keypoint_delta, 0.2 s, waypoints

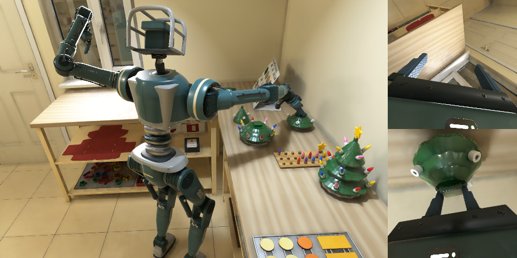R 612 729 1381, 63 77 13, -20 0 98, 43. L -663 296 1490, -51 77 39, -66 -64 40, 110. Base. Camera 835, -2 51 86, 100 5 0

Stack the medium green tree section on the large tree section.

R500498500497499513502499488 L500500500 B500500500
